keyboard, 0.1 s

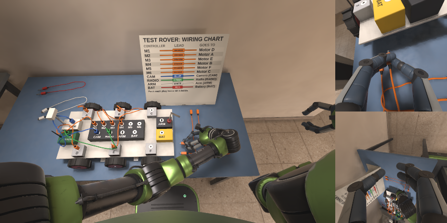R 545 562 291, -20 89 40, 7 42 -90, 24, tips 0 -22 145, 12 20 147, -12 20 146. L 92 787 276, -76 65 -4, 22 32 92, 0, tips 0 7 143, 12 2 142, -12 -15 147. Base. Head -1 60. Camera 1647, 0 87 50, 100 0 0

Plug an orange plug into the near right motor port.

R> x1 L> r22 s1 i1 q1 l2
